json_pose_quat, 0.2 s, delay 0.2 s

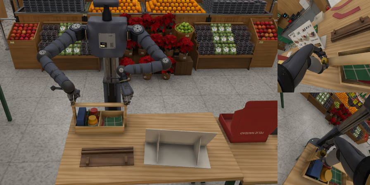R 454 -223 220, 0 0 -100, -100 -1 0, 19, tips 13 30 124, 23 64 125, 5 63 124, -10 40 61, -21 40 55. L 449 142 220, 0 0 -100, -91 -41 0, 18, tips 17 -31 124, 24 -63 124, 5 -65 124, -10 -40 60, -21 -39 55. Base. Camera 1832 193 1231, -83 3 -56, 1 100 2
{"right": {"position": [0.454, -0.223, 0.220], "rotation": [0.003, -0.711, 0.703, -0.001], "gripper": 0.019, "thumb": [0.013, 0.030, 0.124], "index": [0.023, 0.064, 0.125], "middle": [0.005, 0.063, 0.124], "ring": [-0.010, 0.040, 0.061], "little": [-0.021, 0.040, 0.055]}, "left": {"position": [0.449, 0.142, 0.220], "rotation": [0.002, 0.840, -0.543, -0.001], "gripper": 0.018, "thumb": [0.017, -0.031, 0.124], "index": [0.024, -0.063, 0.124], "middle": [0.005, -0.065, 0.124], "ring": [-0.010, -0.040, 0.060], "little": [-0.021, -0.039, 0.055]}, "base": [0.000, 0.000, 0.000]}

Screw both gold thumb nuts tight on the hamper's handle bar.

{"right": {"position": [0.454, -0.224, 0.220], "rotation": [0.001, -0.362, 0.932, 0.001], "gripper": 0.004, "thumb": [0.018, 0.054, 0.115], "index": [0.022, 0.051, 0.121], "middle": [0.006, 0.053, 0.120], "ring": [-0.010, 0.041, 0.057], "little": [-0.021, 0.041, 0.052]}, "left": {"position": [0.449, 0.144, 0.219], "rotation": [0.001, 0.545, -0.838, -0.003], "gripper": 0.004, "thumb": [0.017, -0.057, 0.113], "index": [0.022, -0.051, 0.121], "middle": [0.006, -0.053, 0.119], "ring": [-0.010, -0.041, 0.057], "little": [-0.021, -0.040, 0.053]}}
